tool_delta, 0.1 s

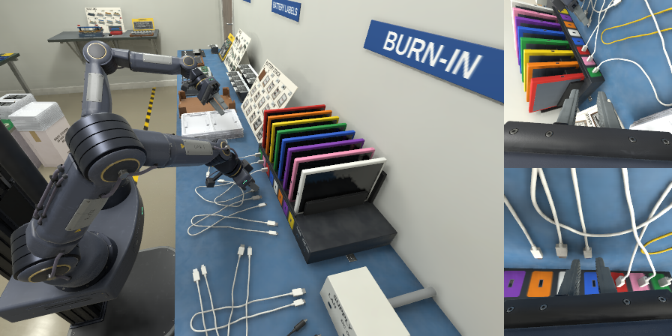R 13 574 596, 51 82 26, -46 0 89, 22. L -112 420 877, 64 58 -50, -46 82 35, 26. Base. Camera 607, 1 64 77, 100 -1 0

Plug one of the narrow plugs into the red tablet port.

R504501512500500500500 L500500500
